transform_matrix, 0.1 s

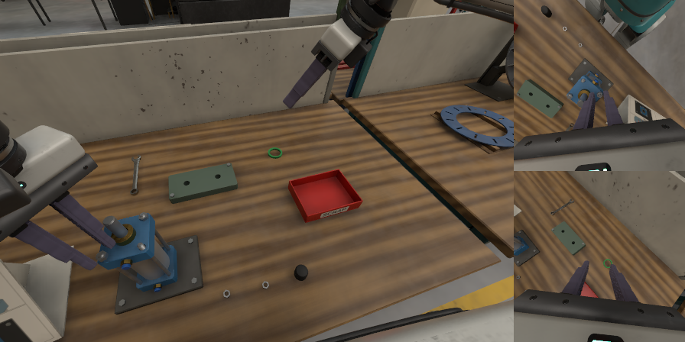R 566 -193 261, 35 35 -87, 71 -70 0, 50. L 308 184 204, 0 0 -100, -82 58 0, 21. Base. Camera 147 -16 499, 66 -14 -74, -20 -98 0
right matrix: 0.611 0.709 0.351 0.566 0.615 -0.705 0.354 -0.193 0.498 0.000 -0.867 0.261; gripper: 0.050
left matrix: -0.577 -0.817 0.000 0.308 -0.817 0.577 0.002 0.184 -0.002 0.001 -1.000 0.204; gripper: 0.021
base: 0.000 0.000 0.000

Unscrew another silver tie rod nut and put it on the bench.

right matrix: 0.612 0.709 0.351 0.565 0.615 -0.705 0.354 -0.193 0.498 -0.001 -0.867 0.260
left matrix: -0.881 -0.473 0.000 0.308 -0.473 0.881 0.002 0.183 -0.001 0.001 -1.000 0.203
